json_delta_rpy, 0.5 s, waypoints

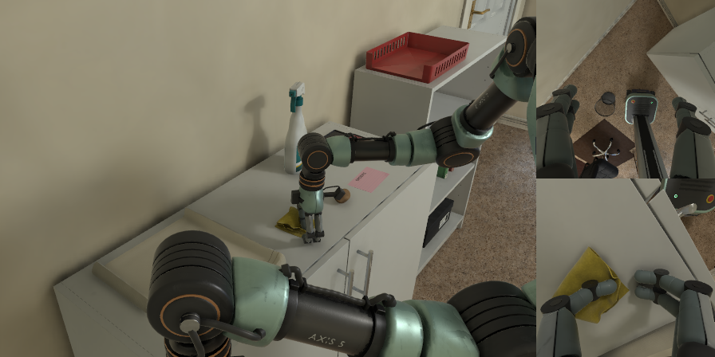R 431 -426 4, 4 -1 -100, -12 99 -2, 21, tips 0 -20 129, 12 19 131, -12 19 131. L 657 237 247, 0 0 -100, 0 -100 0, 126, tips 0 75 145, 12 -74 147, -12 -74 147. Camera 624 555 778, -8 -85 -52, -99 10 0

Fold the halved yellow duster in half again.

{"right": {"position": {"x": 1.7, "y": 10.4, "z": 3.0}, "rotation": {"roll": 3.0, "pitch": 0.6, "yaw": -0.5}, "thumb": {"thumb_x": 0.0, "thumb_y": 0.0, "thumb_z": -0.1}, "index": {"index_x": 0.0, "index_y": 0.9, "index_z": -0.1}, "middle": {"middle_x": 0.0, "middle_y": 1.0, "middle_z": 0.1}}, "left": {"position": {"x": -0.1, "y": 0.1, "z": 0.1}, "rotation": {"roll": 0.0, "pitch": -0.1, "yaw": 0.0}}}
